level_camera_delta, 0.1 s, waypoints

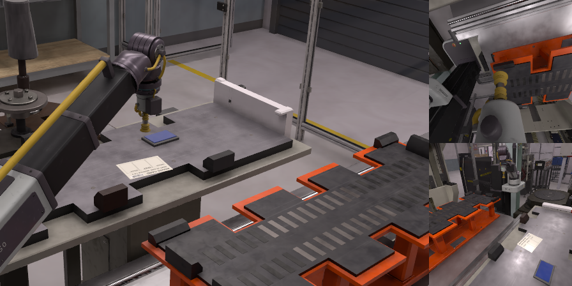R -125 619 1344, 0 100 0, 75 0 66, 40. Camera 1847, 2 43 90, 100 -6 0

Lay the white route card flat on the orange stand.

R491521576
